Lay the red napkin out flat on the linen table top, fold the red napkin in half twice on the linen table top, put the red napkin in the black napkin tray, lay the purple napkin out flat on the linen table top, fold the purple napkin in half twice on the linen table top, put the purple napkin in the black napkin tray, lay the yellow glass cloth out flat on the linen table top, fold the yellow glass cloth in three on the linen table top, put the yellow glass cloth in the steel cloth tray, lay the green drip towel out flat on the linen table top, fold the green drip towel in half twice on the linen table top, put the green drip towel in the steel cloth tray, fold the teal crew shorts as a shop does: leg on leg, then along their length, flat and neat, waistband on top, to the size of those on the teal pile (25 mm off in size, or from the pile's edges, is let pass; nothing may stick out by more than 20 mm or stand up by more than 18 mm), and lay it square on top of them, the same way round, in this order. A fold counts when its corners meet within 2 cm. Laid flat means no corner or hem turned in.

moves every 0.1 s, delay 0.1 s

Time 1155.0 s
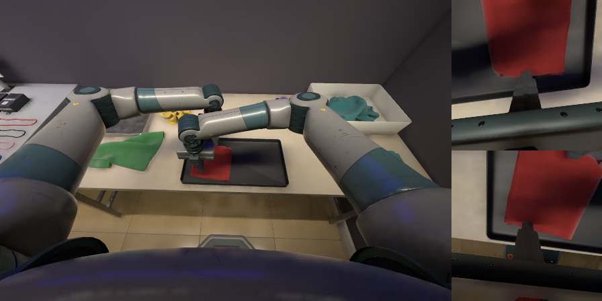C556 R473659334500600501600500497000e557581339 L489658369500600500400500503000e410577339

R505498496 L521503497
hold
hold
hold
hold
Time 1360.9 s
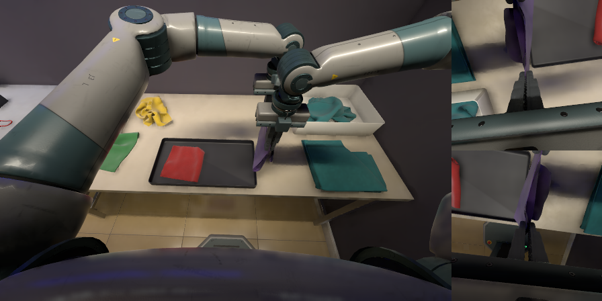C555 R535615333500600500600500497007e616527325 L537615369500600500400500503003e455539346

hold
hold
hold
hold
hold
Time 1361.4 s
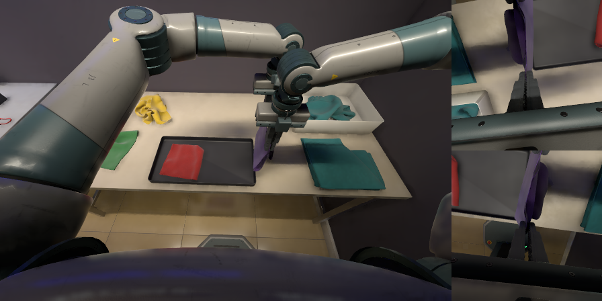C556 R535615332500600500600500497007e617527322 L537616368500600500400500503003e456538344

hold
hold
hold
hold
hold
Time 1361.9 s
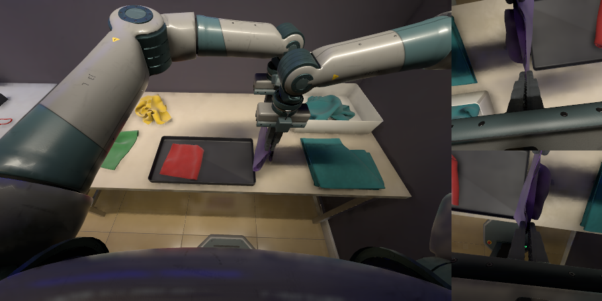C556 R535615333500600500600500497007e617527323 L537616368500600500400500503003e456538344

hold
hold
hold
hold
hold
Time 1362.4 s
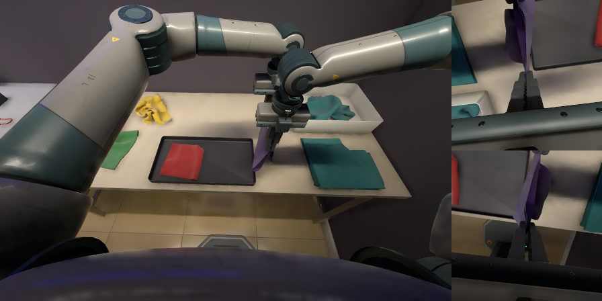C556 R535615332500600500600500497007e617527323 L537616368500600500400500503003e456538344

hold
hold
hold
hold
hold
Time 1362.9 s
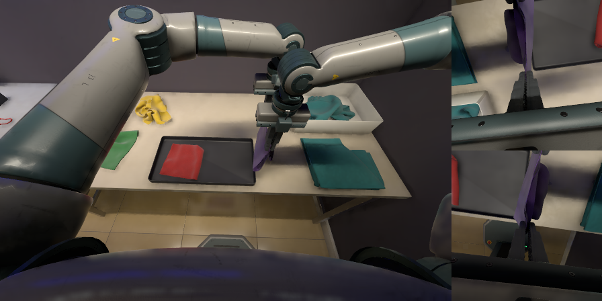C556 R535615332500600500600500497007e617527323 L537616368500600500400500503003e456538344

hold
hold
hold
hold
hold
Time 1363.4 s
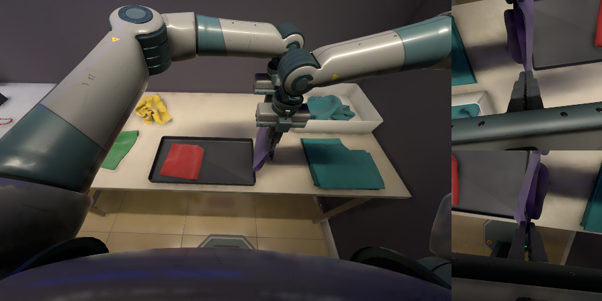C556 R535615332500600500600500497007e617527323 L537616368500600500400500503003e456538344

hold
hold
hold
hold
hold
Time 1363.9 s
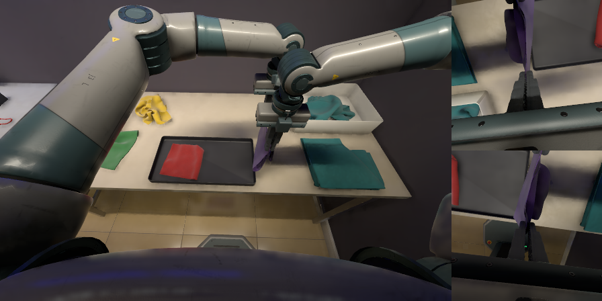C556 R535615332500600500600500497007e617527323 L537616368500600500400500503003e456538344

hold
hold
R503502499 L503503498
R508507499 L508507498
R514516498 L513515498
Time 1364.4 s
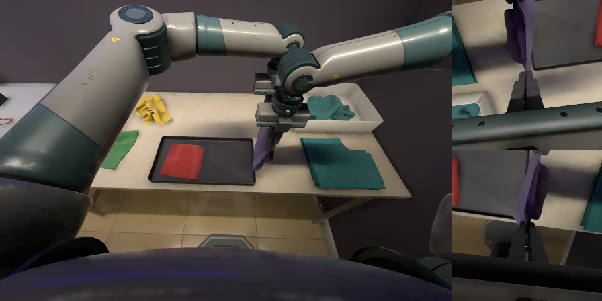C556 R536615333500600500600500497007e617527323 L537616368500600500400500503003e456538344

R516523498 L515522498
R513530499500500498500 L511528498500500498500
R506533499500500496500 L505532499500500497500
R496531499500500493500 L495531500500500494500
R487527499500500491500e465511524 L487527500500500491500e471520507
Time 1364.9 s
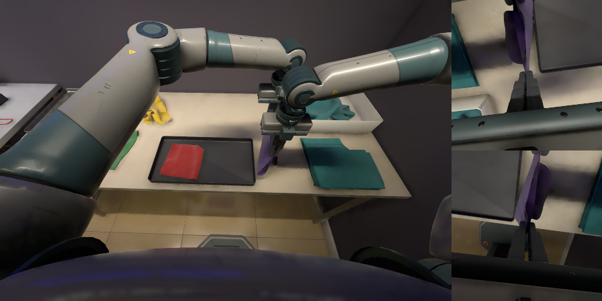C556 R541625333501600500600499497007e620534322 L542625367501600500400501503003e460545344

R478519500500500490500 L478519500500500489500
R472512500500500489500 L471511499500500488500
R468507500500500489500 L467507499500500488500
R466506500500500489500 L466506499500500489500
R466507499500500489500 L466507499499500489500
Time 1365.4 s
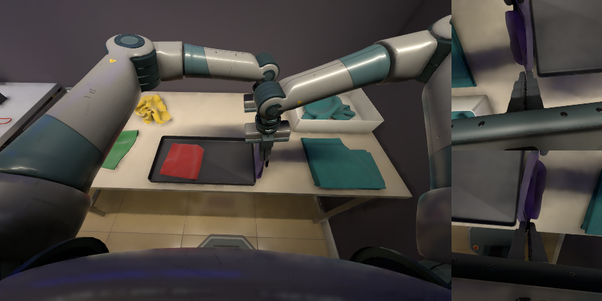C556 R533633333515599499599485497007e602536333 L534633367515599500401515503003e443551346

R466508500500500490500 L467508500499500490500e448515496
R466509500500500490500 L467509500499500490500
R466511500500500490500 L467511500500500490500
R468513500500500491500 L468513500500500491500
R469514500500500491500 L469515500500500491500
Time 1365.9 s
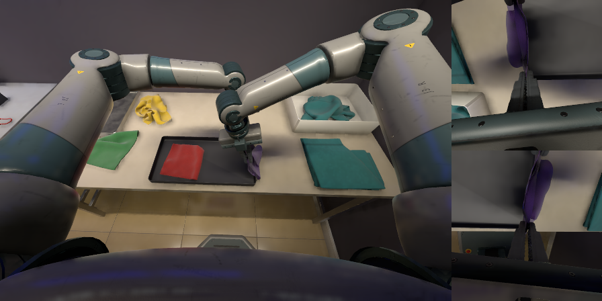C556 R520638333530595498595470497007e577539341 L521637368530596499404530503003e421558345

R470516500500500492500 L470517500500500491500
R471518500501500492500 L472518500499500491500
R472519500501500492500 L472519501500500491500
R473520499500500492500 L472520500500500492500e466521484
R474521500500500492500e450520496 L473521500500500492500
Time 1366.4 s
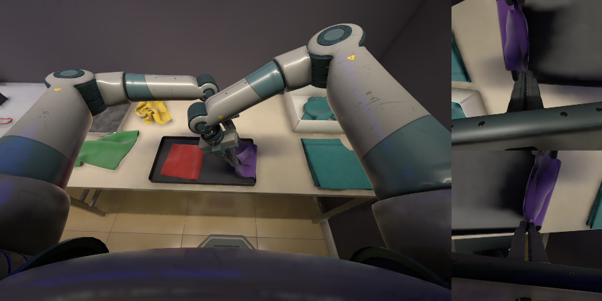C556 R507645333542591498591458497007e555546343 L509645368542591499409542503003e403567339

R475521500500500492500 L474521500500500491500
R479518500501499493500 L479519500500500492500
R484514499500499494500 L484515501500500494500
R491509499 L491509500500500496500
hold
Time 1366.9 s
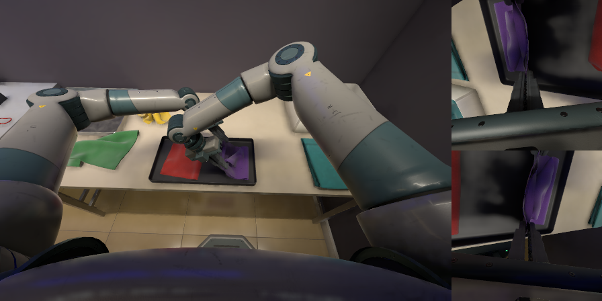C556 R498653334552585498585448497007e537554341 L499653369552586499414552503003e391575332

hold
R500500499501500500500
hold
hold
hold
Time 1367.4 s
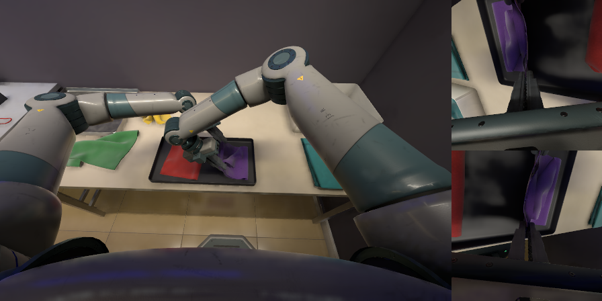C556 R496654334553585499585447497007e534555340 L498654369553585498415553503003e389576330

hold
hold
L503498499
hold
L503499499
L502499499
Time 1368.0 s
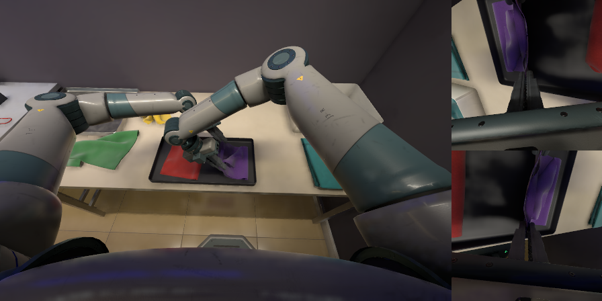C556 R496654334553585499585447497007e534555340 L498654369553585498415553503003e390576331

hold
hold
R499501499500500499500 L499501499500500499500
R497504499500500498500 L496504499500500498500
R493508499500500496500 L493508499500500496500
R491511499500500494500 L490512499500500494500
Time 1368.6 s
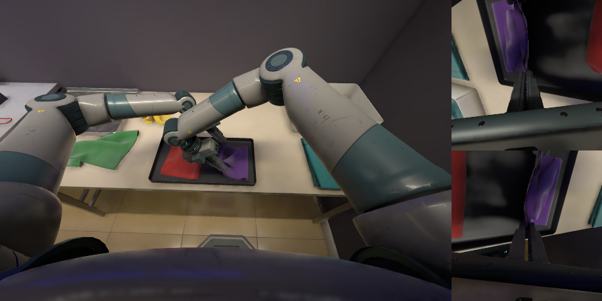C556 R496655334554584498584446497007e533556340 L497655369554584498416554503003e389577330

R489513499500500493500 L490514499500500493500
R489514499500500492500 L489515500500500492500
R490515499500500492500 L490515500500500492500
R491515499500500493500 L490515499500500493500
R493513499500500494500 L492513499500500494500e493515489
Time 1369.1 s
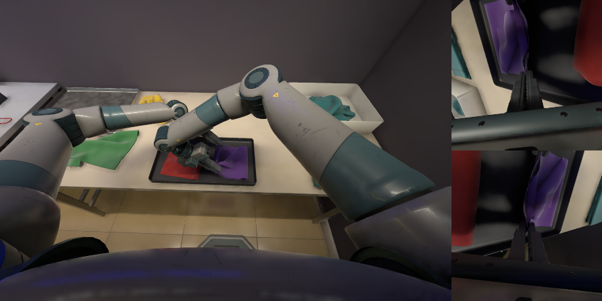C556 R491661334563578498578437497007e523563336 L493661369563578498422563503003e384584325

R495510499500500495500e485521490 L494510499500499495500
R497506499
hold
hold
hold
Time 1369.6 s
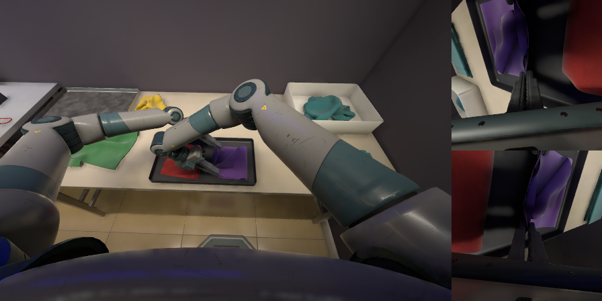C556 R489664334567574497574433497007e517570333 L491664369567574498426567502003e382588321

L500500499
hold
R500498499500500501513 L500498499500500500516
R498496499500500502500 L499495499500500502500
R493493500501500505508 L494493499500500505506
R485491500501500509500 L486491499501500509500
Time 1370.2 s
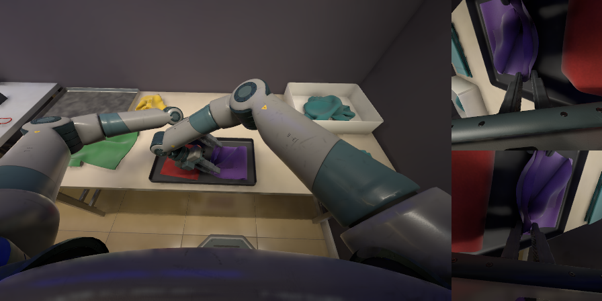C556 R489664334566575498575433497020e517569333 L491664369567575498425567502019e382588321

R481490500501500513500 L480489500501501513500
R479489500501500516500 L478488500501501516500
R482486500500500519500 L482485500500500520500
R486482500501500522500 L487482499500500522500e517463522
R492481500501500521504 L492480500501500521505
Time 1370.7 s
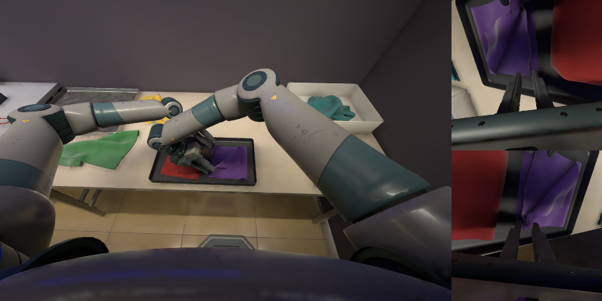C556 R482660334552585499585448497023e523564336 L484660369552585498415552503022e381578324

R495482499500500518500 L495482500501500518500
R497487499500500512500 L497486500501500512500
R498492499 L498492499500500507497
R499496499
L499498499
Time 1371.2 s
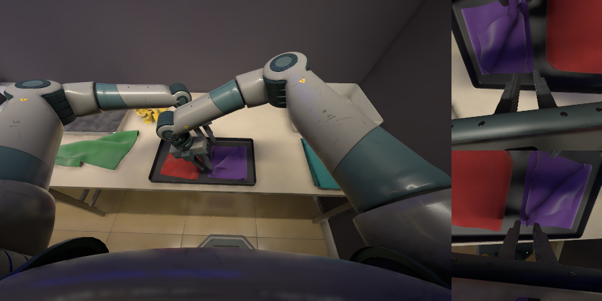C556 R478654335532595499595468497027e535557341 L480654369532595499405532503025e387567331

R501499499500500500503
hold
hold
R501499499500500500494
hold
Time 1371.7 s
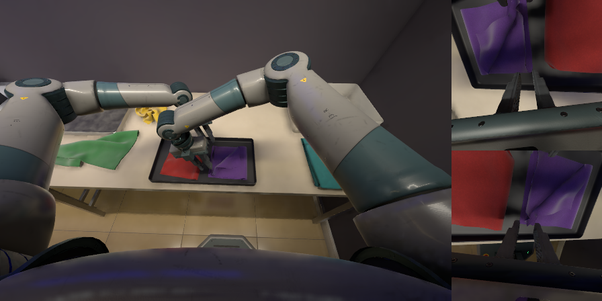C556 R479654335531595499595469497030e536557341 L480654369531595499405531503024e387567331

hold
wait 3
R502499499
hold
R503499499
R502499499
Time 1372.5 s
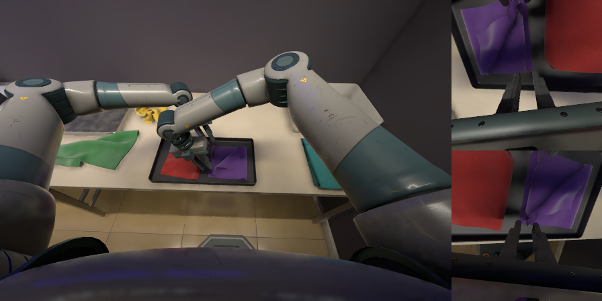C556 R479654335531595499595469497024e536557341 L480654369531595499405531503024e387567331

hold
hold
R505496499501503502505 L497496499500500502497
R510492499502507504500 L492492499500500503493
R517487500503511506500 L486487500501500506500
R523484501504515508504 L480484500501500508496
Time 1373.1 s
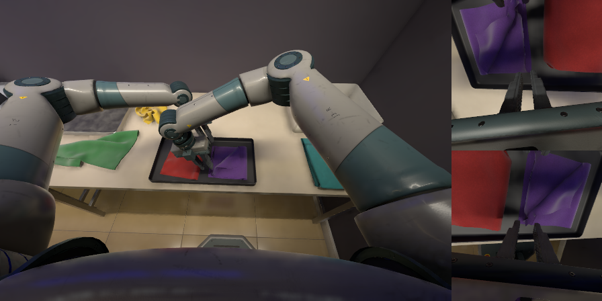C556 R480653335530595499595470494029e539556341 L480653369530595499405530503017e387566331

R527484502504517508500 L475482501501500509500
R529486503504518509503 L472482501500500510496
R529491504504519509500 L470484501500500510500e495481499
R530495505504519509500 L469485502500500509500
R531498506503519508500 L468486502500500508500
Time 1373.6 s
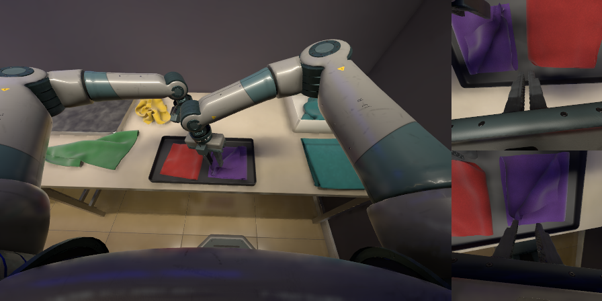C556 R490648336518598499594483470036e557552343 L469647370518598500402518503009e385559331

R531500508502519507505 L467487502500500508500
R532503509501520506500 L466487502500500507500
R532505510501520506500 L464488501500500507503
R533508510502520506500 L463488502500500507503e487488492
R532509510502520506503 L464489502500500507488
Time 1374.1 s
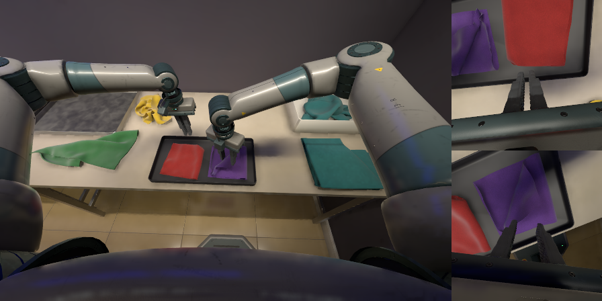C556 R503648340508600499583493445041e578553342 L455641371508600500400508503012e379553328

R528510509502517505500 L468492502500500506500
R522508507501513504500 L474494501
R514505505 L484496500500500503500
hold
L498499499
